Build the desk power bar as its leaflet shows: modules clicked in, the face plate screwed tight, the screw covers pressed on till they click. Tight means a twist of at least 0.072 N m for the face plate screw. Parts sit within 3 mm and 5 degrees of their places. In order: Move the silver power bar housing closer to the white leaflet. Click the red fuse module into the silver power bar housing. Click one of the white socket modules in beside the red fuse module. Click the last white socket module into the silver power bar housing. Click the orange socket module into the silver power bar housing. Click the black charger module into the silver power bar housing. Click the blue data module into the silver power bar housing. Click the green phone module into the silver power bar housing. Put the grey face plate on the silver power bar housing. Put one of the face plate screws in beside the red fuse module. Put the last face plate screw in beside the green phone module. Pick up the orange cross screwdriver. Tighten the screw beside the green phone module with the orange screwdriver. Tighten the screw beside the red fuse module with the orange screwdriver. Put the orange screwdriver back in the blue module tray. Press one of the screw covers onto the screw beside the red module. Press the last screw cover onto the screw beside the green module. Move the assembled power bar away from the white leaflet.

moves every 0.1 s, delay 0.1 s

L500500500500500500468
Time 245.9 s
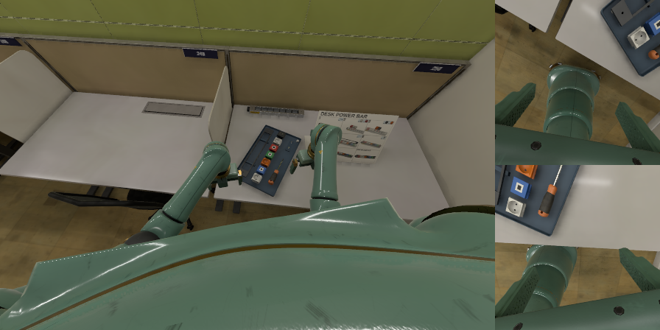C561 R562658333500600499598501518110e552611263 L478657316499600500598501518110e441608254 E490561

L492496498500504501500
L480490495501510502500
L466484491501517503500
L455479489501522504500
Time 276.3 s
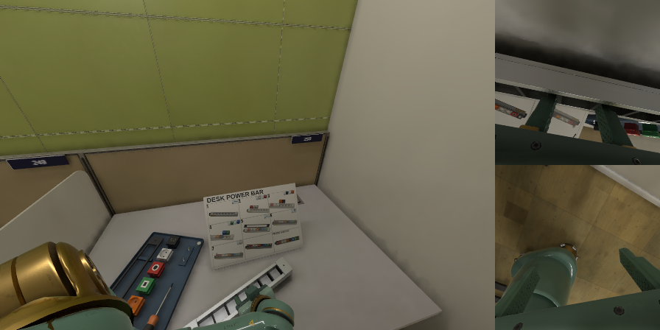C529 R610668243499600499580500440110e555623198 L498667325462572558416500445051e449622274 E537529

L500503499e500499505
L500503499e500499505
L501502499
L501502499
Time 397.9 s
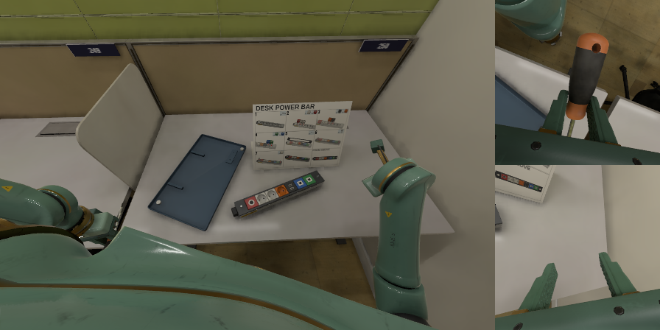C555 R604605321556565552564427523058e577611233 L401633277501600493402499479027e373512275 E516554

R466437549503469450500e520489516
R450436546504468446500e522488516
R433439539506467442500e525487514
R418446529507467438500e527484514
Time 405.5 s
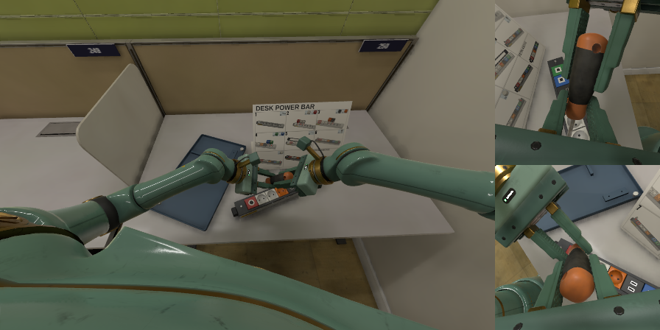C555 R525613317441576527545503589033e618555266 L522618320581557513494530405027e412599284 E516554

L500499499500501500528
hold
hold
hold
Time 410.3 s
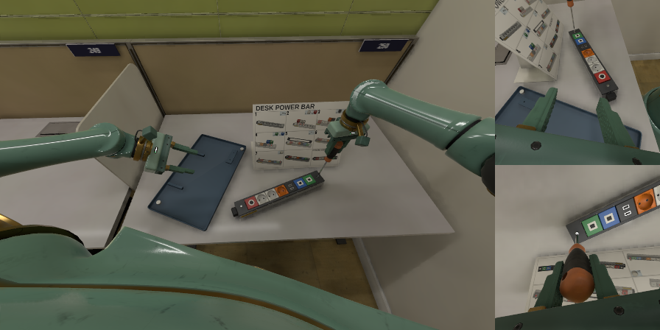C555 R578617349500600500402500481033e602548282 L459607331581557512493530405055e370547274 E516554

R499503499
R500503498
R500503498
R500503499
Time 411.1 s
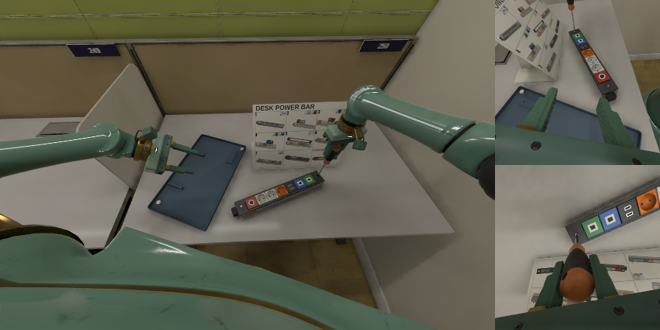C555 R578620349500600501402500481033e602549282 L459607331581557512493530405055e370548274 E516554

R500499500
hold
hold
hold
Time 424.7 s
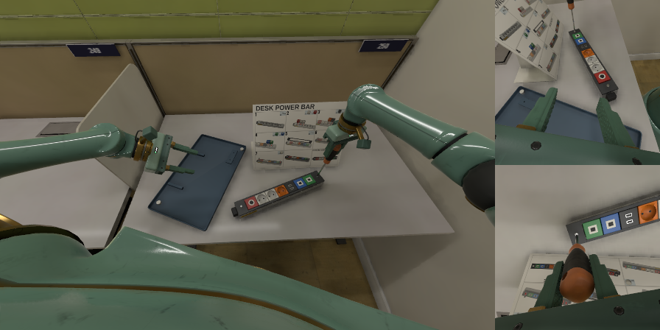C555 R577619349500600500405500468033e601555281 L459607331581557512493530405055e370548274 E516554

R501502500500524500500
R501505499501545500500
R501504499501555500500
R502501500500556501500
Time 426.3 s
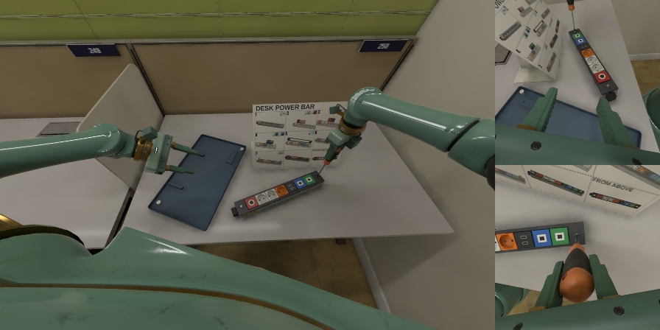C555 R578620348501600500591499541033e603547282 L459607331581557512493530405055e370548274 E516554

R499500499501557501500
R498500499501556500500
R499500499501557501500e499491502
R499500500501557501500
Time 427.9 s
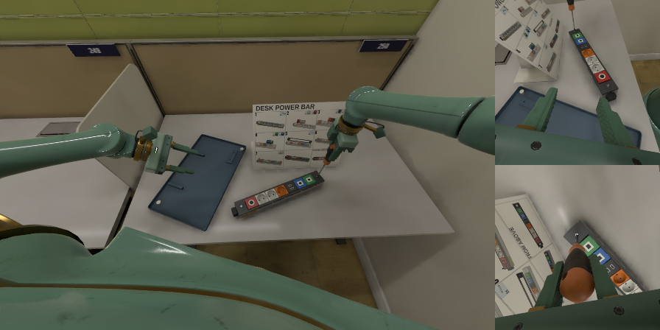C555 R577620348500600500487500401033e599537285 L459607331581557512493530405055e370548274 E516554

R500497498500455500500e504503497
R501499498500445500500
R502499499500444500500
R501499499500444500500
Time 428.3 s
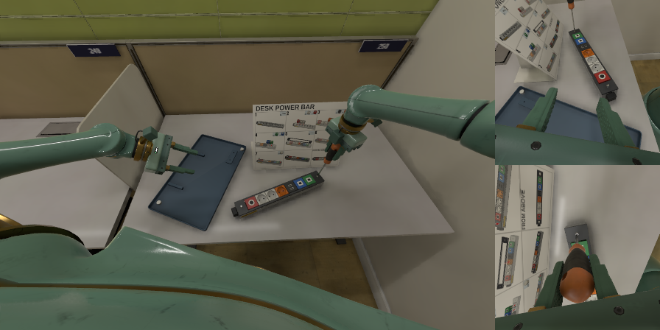C555 R578619348500600500551500414033e601539284 L459607331581557512493530405055e370548274 E516554

R500500499500443499500
R501500499500443499500
R502500499500443500500e502506499
R502499500500443500500
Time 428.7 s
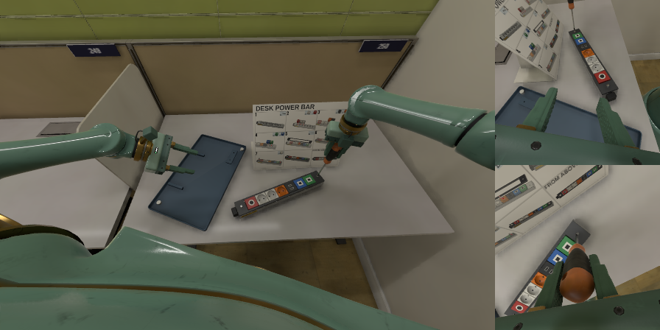C555 R578619348500600500598500482033e603543282 L459607331581557512493530405055e370548274 E516554

R500499500500443499500
R500499500500443499500
R500499500500443499500
R500499501500442499500
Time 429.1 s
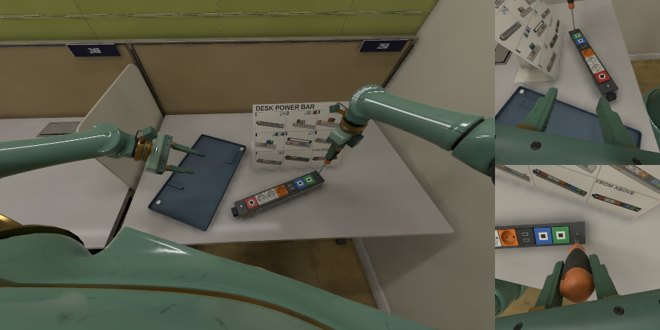C555 R578619348500600500577500563033e603546282 L459607331581557512493530405055e370548274 E516554

R501500501500443500500e499506500
R501500501500443500500
R500500501500443500500
R499500501500443499500
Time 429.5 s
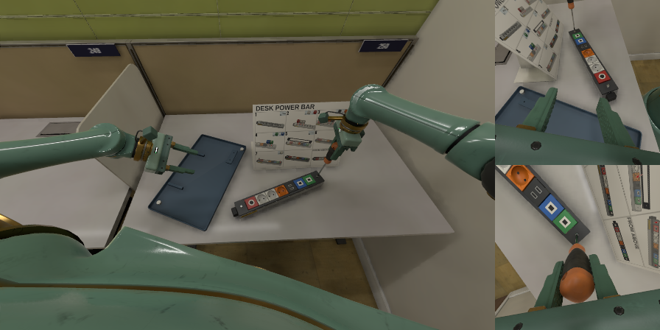C555 R579619348500600500502500600033e603550281 L459607331581557512493530405055e370548274 E516554

R499499501500443499500
R498499500500442499500e499504500
R500499501500443500500
R499499500500443500500
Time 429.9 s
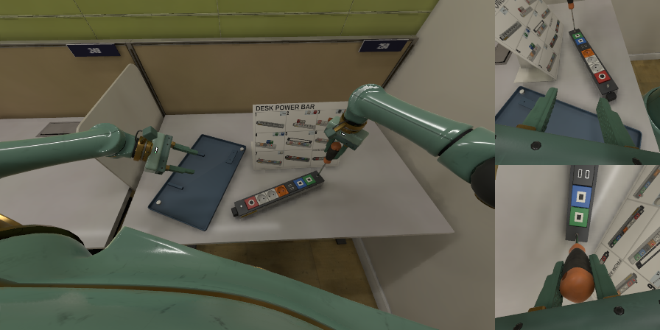C555 R578619349500600500425500566033e602552281 L459607331581557512493530405055e370548274 E516554

R499500499500443500500
R500499500500443500500
R499499499500447500500
R499500499500467500500e500500500
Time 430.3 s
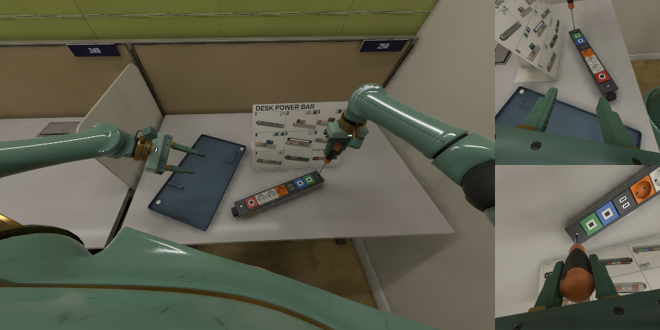C555 R578619349500600500401500487033e601555281 L459607331581557512493530405055e370548274 E516554

R500500500500489500500
R500499500500498500500
hold
R500499500500504500500
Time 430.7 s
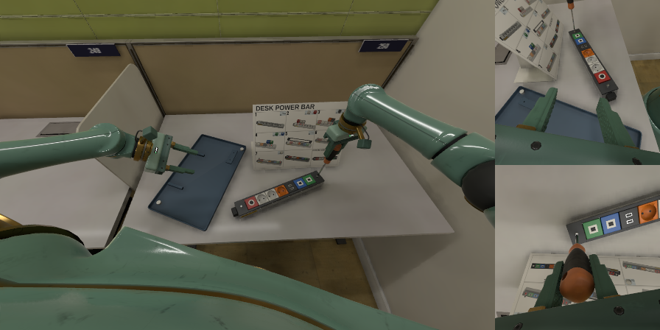C555 R578619349500600500405500468033e601556281 L459607331581557512493530405055e370548274 E516554

R500503500500524500500
R501506500500545500500
R501504498501555500500
R500501498501556500500
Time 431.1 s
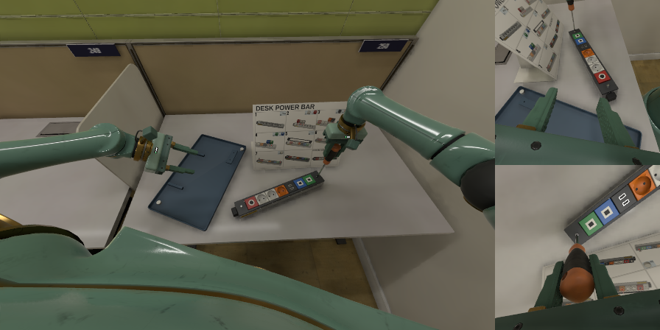C555 R578621349500600500401500513033e601556281 L459607331581557512493530405055e370548274 E516554

R502500499500557501500
R501500499500558501500e501493502
R499500499500557500500
R501500499500557501500
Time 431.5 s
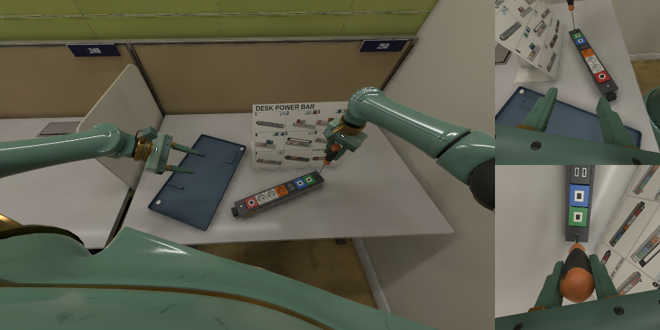C555 R578621349500600501445500584033e602553281 L459607331581557512493530405055e370548274 E516554

R500500499500557501500
R500500499500557501500e501491501
R500500499500557501500
R500500499500558501500
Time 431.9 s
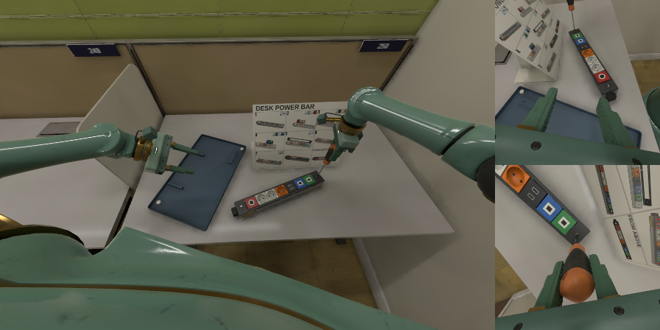C555 R579621349500600500528500596033e602550282 L459607331581557512493530405055e370548274 E516554

R500500499500557501500
R499500498501556501500
R498500498501557500500
R499500500500557501500e498491503
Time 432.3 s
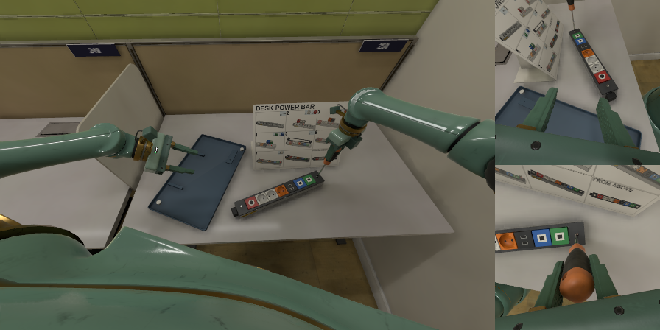C555 R579621348500600501591499541033e603548282 L459607331581557512493530405055e370548274 E516554

R499500500500558501500
R499500499501557501500
R498500499501556500500
R499500501500557501500
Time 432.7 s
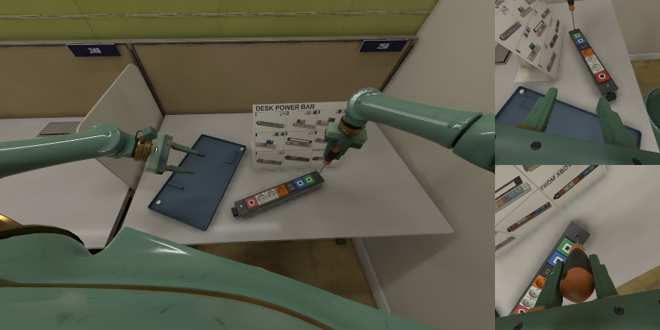C555 R578621348500600501591500458033e602544283 L459607331581557512493530405055e370548274 E516554

R499500501500558501500e495490505
R498500500501558500500
R499500500501557500500
R500500501500553501500
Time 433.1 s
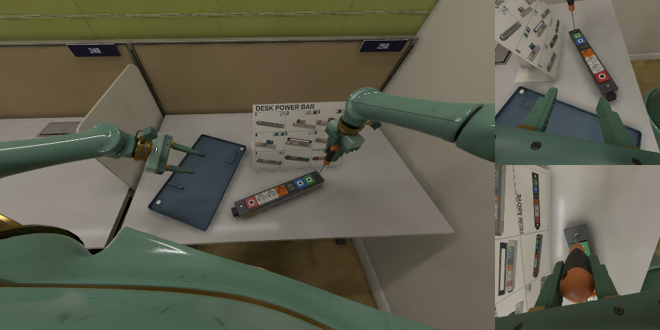C555 R577621348501600501526500404033e601540284 L459607331581557512493530405055e370548274 E516554

R501500501500533501500
R500500500500511500500
hold
hold
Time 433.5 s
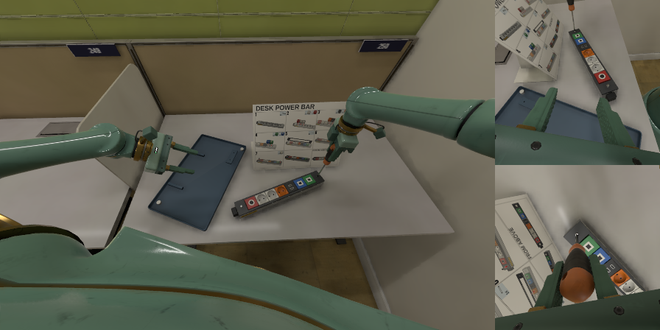C555 R578621349500600500486500401033e600538285 L459607331581557512493530405055e370548274 E516554

R500497500
R500494500500496500500
R500494499500476500500
R500497498500455500500
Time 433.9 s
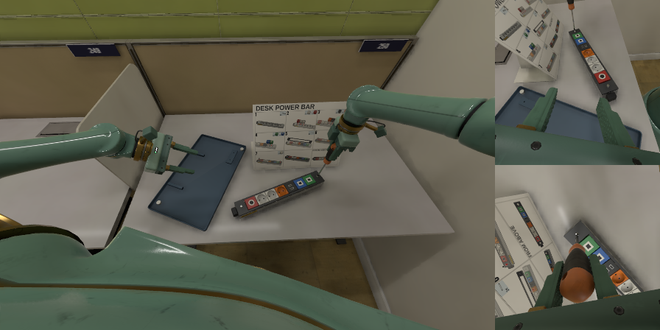C555 R578619349500600500493500400033e600538284 L459607331581557512493530405055e370548274 E516554

R502499498500445500500e504507498
R502499499500443500500
R499500499500443499500
R500500499500444499500
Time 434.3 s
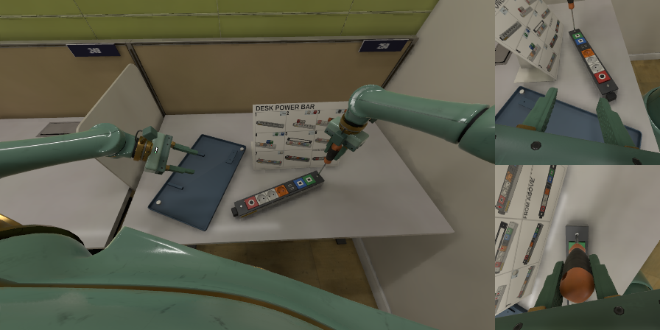C555 R578619348500600500568500427033e602541283 L459607331581557512493530405055e370548274 E516554

R502500499500444500500
R502499499500443500500e502506499
R500499499500443499500
R500499501500443499500
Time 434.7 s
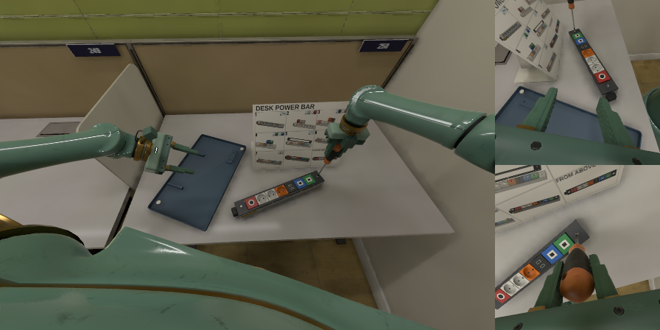C555 R578619348500600500600500504033e603545282 L459607331581557512493530405055e370548274 E516554

R501500502499443500500
R501500501500443500500
R501500501500443500500e500505498
R500499500500443499500
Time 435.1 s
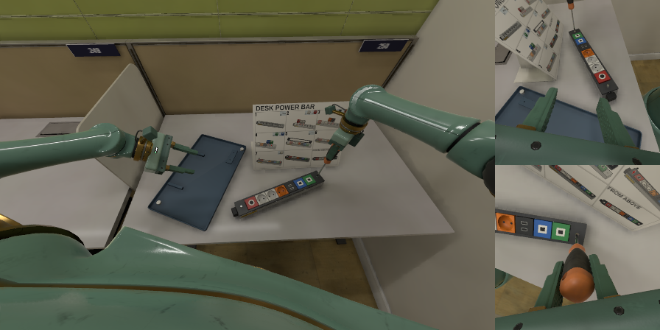C555 R579619348500600500562500578033e603548281 L459607331581557512493530405055e370548274 E516554

R498499500500442499500
R500499501500442500500
R500499501500443500500
R500500501500443500500
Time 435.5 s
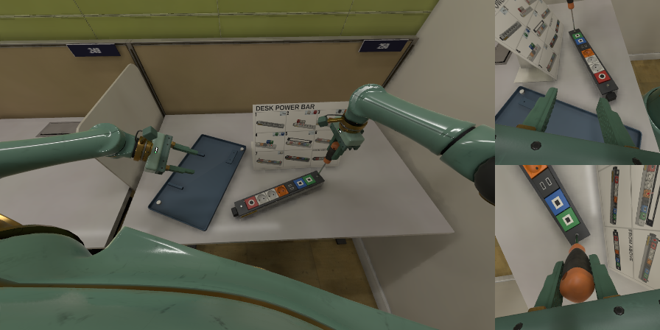C555 R579619349500600500480500598033e602551281 L459607331581557512493530405055e370548274 E516554

R500499501500443500500e499504499
R499500500500443500500
R498499498501443499500
R500499498501443500500
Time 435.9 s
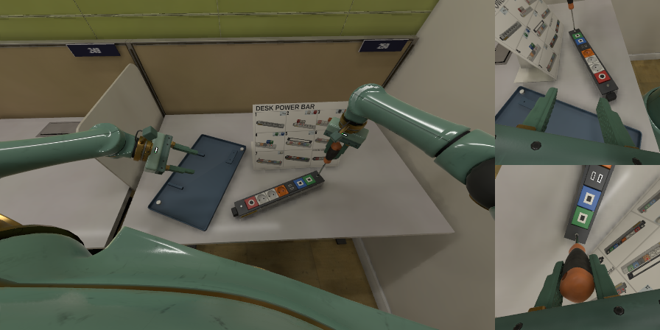C555 R578619349500600500413500548033e601554281 L459607331581557512493530405055e370548274 E516554

R500499499500443500500
R499500501499447500500e497502501
R499500500500467500500
hold
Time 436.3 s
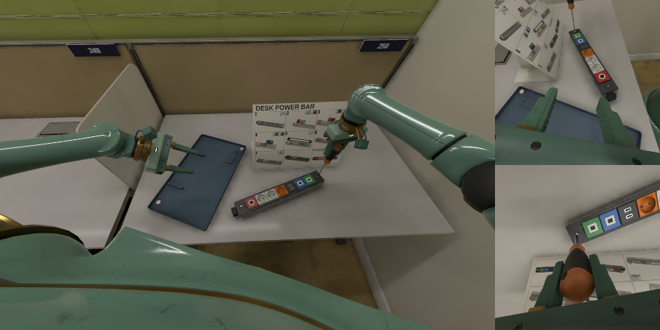C555 R578619349500600500404500472033e601556281 L459607331581557512493530405055e370547274 E516554

hold
R500499499500500500500
R499500500500503500500
R499503500500523500500
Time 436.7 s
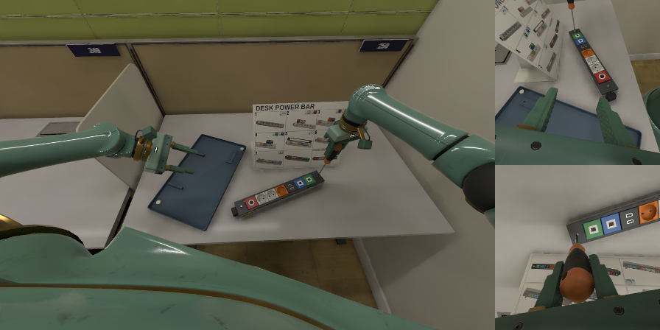C555 R578619349499600500405500468033e602556280 L459607331581557512493530405055e370547274 E516554

R500506500500546500500
R501504500500556500500
R500501500500556500500
R501500500500557501500
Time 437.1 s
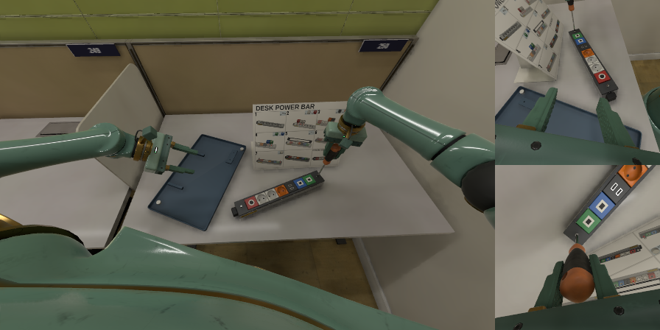C555 R578621349500600500406500534033e601556281 L459607331581557512493530405055e370547274 E516554

R501501499500557501500e501494501
R501501499500557501500
R499500499500557500500
R501501499500557501500
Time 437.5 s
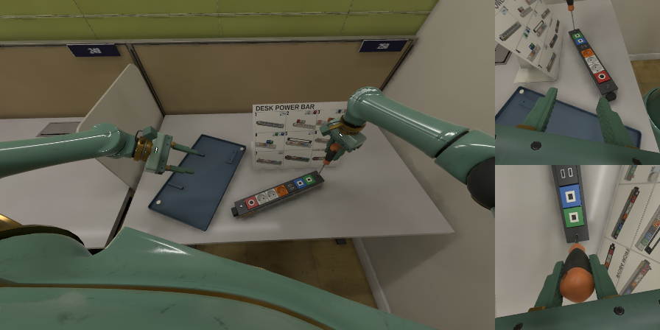C555 R579621349500600500464500593033e602553281 L459607331581557512493530405055e370548274 E516554

R500501497501557501500e504493500
R500501498501558501500
R499501499500558501500
R499501499500557501500
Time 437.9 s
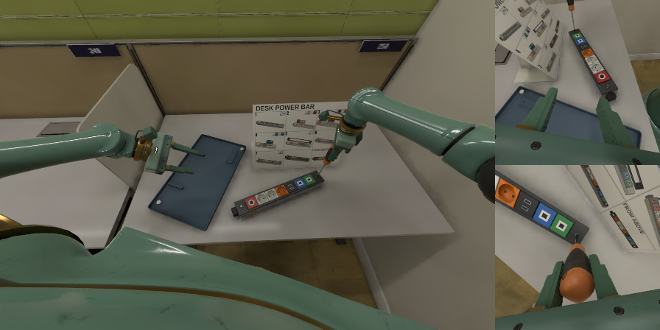C555 R579621349500600501548499588033e603551282 L459607331581557512493530405055e370548275 E516554

R499501499500557501500e501492500
R498501498501557501500
R499501500500557501500
R498501500500557501500
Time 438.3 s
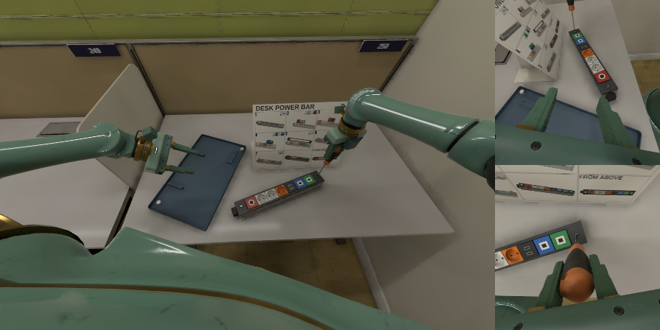C555 R578621348501600501598499521033e603547282 L459607331581557512493530405055e370548274 E516554

R498501499501557501500
R499501499501557501500e499490503
R498501500501558501500
R499501501500557501500
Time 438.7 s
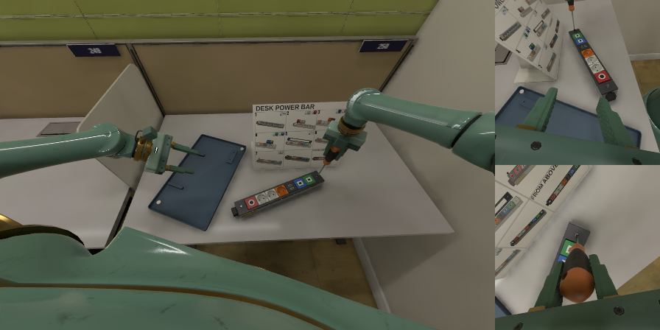C555 R578621348500600500579500439033e602544283 L459607331581557512493530405055e370548275 E516554

R499501501500557501500
R500501501500556501500
R498501500501552500500
R499501499501533500500
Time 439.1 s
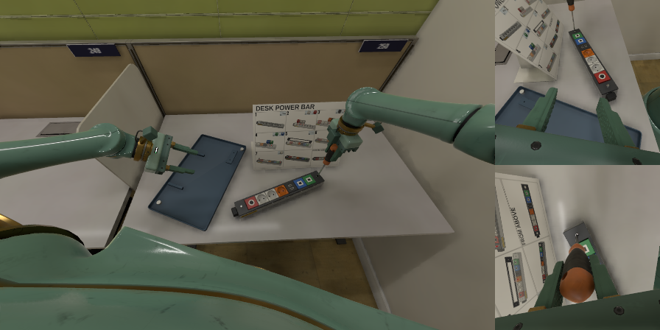C555 R578621348500600500506500400033e600541284 L459607331581557512493530405055e370548274 E516554

R499501500500511500500
hold
hold
R500497500
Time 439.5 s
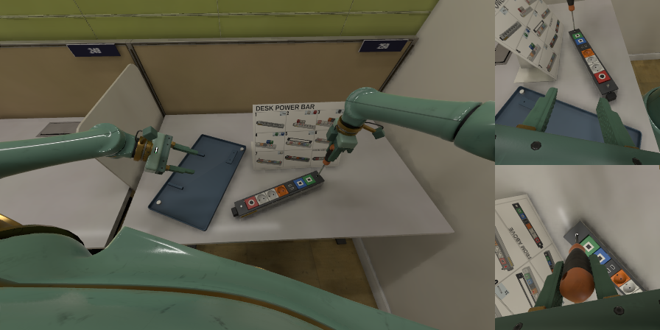C555 R577621348501600500486500401033e600540285 L459607331581557512493530405055e370548274 E516554

R501494500500496501500
R501494499500476501500
R500497498500454500500e503504499
R500499498500444499500
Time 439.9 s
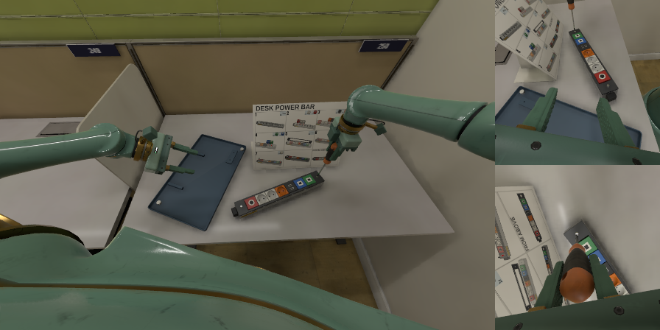C555 R577619348500600500511500401033e601540284 L459607331581557512493530405055e370548274 E516554

R501499499500443500500
R502499499500443500500
R502500499500443500500
R500499499500444499500e501506499
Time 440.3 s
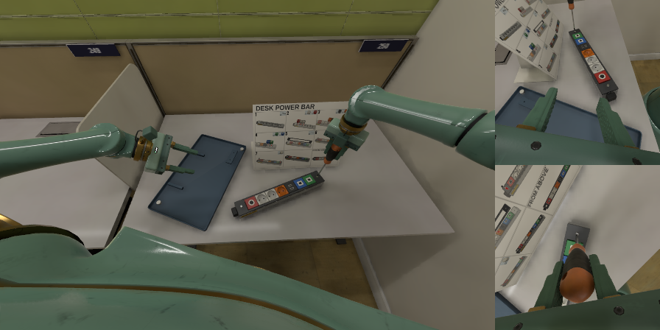C555 R578619348500600501583501444033e603543282 L459607331581557512493530405055e370548274 E516554

R500499500500443499500
R500499500500443499500
R501500499500443499500
R502500501500443500500e499506500
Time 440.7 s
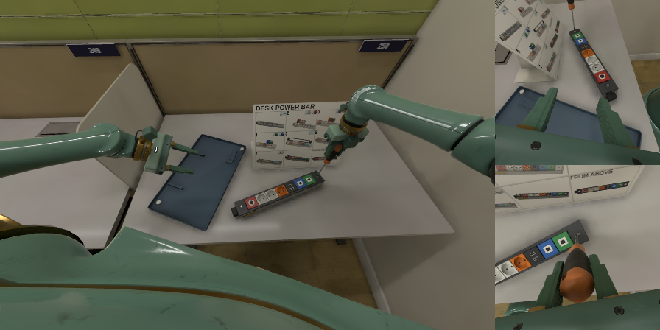C555 R578619348500600501597500526033e603546282 L459607331581557512493530405055e370548274 E516554

R501500502499443500500
R500499501500443499500
R499499501500443499500
R501499501500443500500
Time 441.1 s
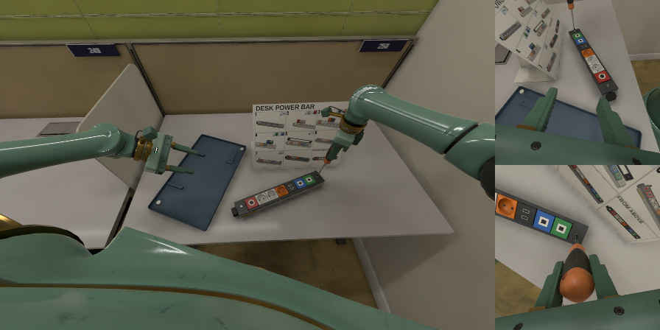C555 R578619348500600500543500590033e603550281 L459607331581557512493530405055e370548274 E516554

R500500501500443500500
R500500501500443500500e499504499
R499499500500443499500
R498499500500443499500
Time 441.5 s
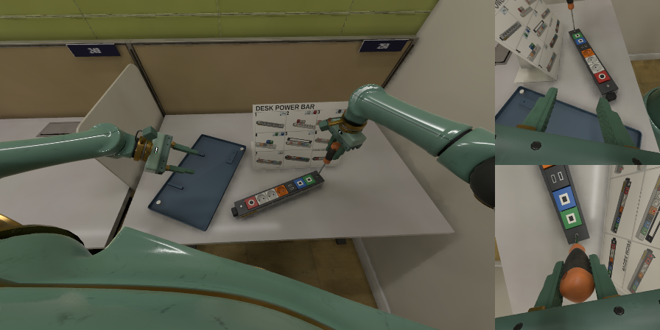C555 R578619349500600500460500592033e602553281 L459607331581557512493530405055e370548274 E516554

R499500500500443500500
R500499500500442500500
R499500500500443500500
R499499499500443500500e500503499
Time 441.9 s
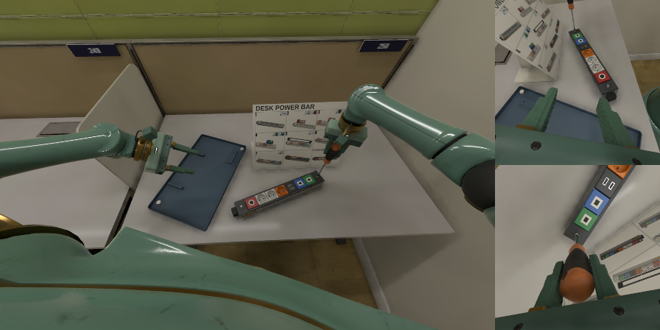C555 R578619349500600500404500528033e601555281 L459607331581557512493530405055e370548274 E516554

R499499499500446500500
R499499499500467500500
R500500499500489500500
hold
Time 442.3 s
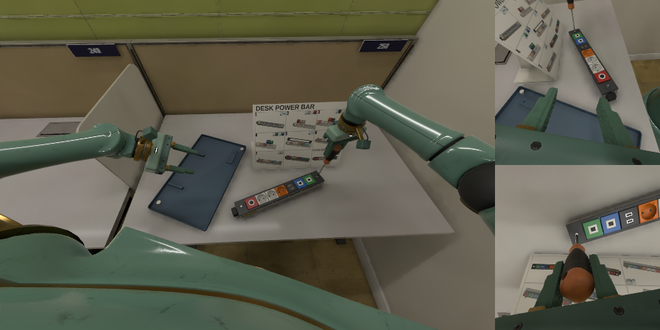C555 R577619349500600500405500468033e601557281 L459607331581557512493530405055e370548274 E516554

hold
R500503500500524500500
R500506500500547500500
R501504500500556500500
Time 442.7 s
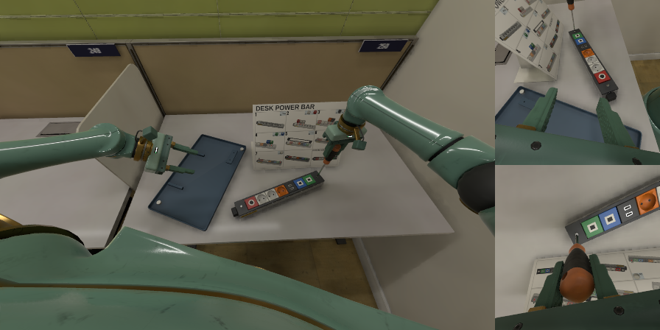C555 R578620349500600500400500492033e601557281 L459607331581557512493530405055e370548274 E516554

R501502499501556501500e503494501
R501501498501557501500
R501501500500557501500
R501501499500557501500
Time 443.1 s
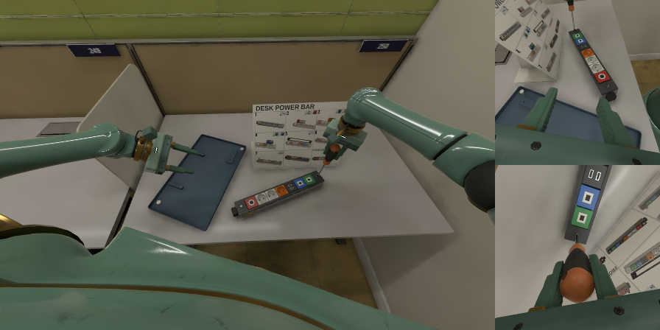C555 R578621349500600501428499570033e602555281 L459607331581557512493530405055e370548274 E516554

R499501499500557500500
R501501499500558501500
R500501499500557501500e501493501
R500501498501557501500
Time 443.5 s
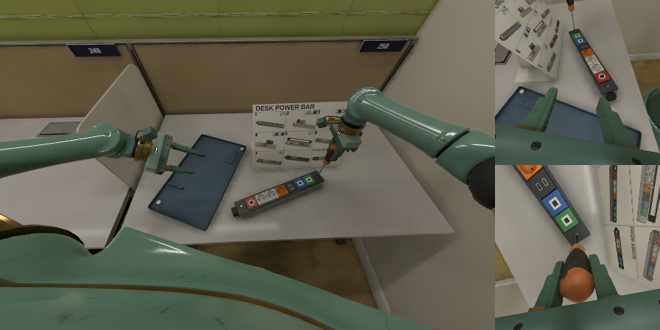C555 R579621349500600500507500600033e602553281 L459607331581557512493530405055e370548274 E516554

R500501497501554501500
R500501499500541501500
R498501499500527500500
R498501500500520500500
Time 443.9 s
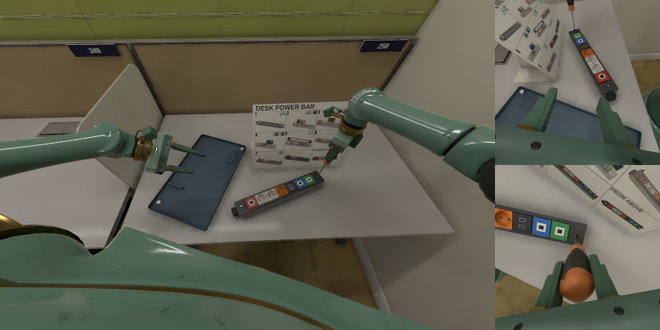C555 R579621348500600500569500572033e603551281 L459607331581557512493530405055e370548274 E516554

R500501500500518501500
R500501500500519501500
R500501500500519501500
R500501500500522501500e500495501
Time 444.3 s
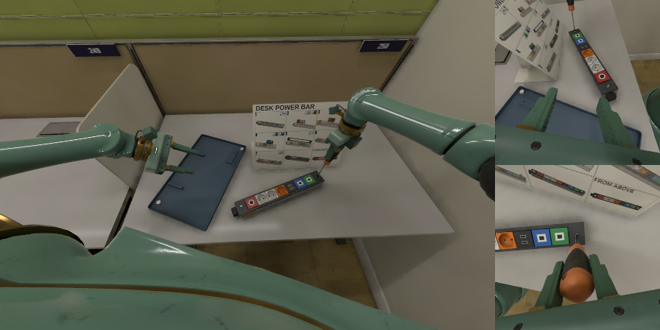C555 R578621348500600500587500549033e602550282 L459607331581557512493530405055e370548274 E516554

R498501498501525500500
R498501498501527500500
R500501500500527501500
R499501500500527501500
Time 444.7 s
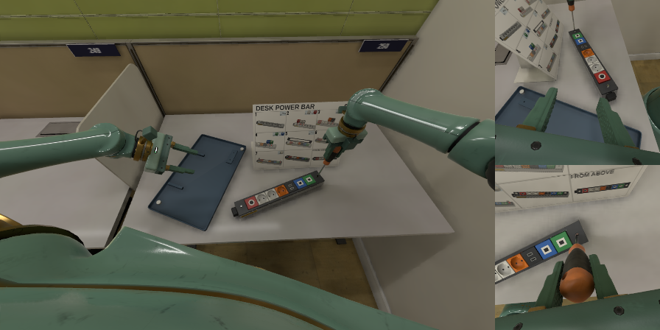C555 R578621348500600501599499512033e603547282 L459607331581557512493530405055e370548274 E516554

R498501500500527500500
R500501500500528501500
R499501500500528501500
R500501499501527501500
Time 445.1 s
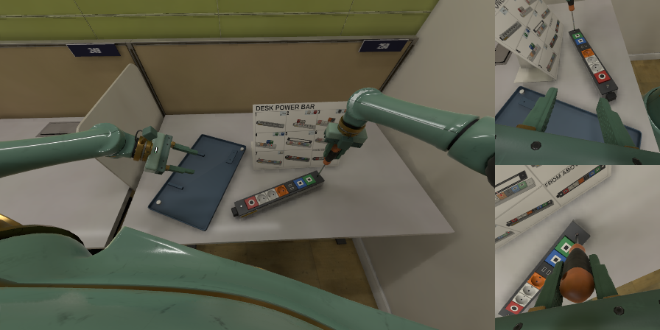C555 R578621348500600500596500471033e602546282 L459607331581557512493530405055e370548274 E516554

R500501499501527501500
R500501500500527501500
R498501500500527500500
R498501501500528500500e497494502
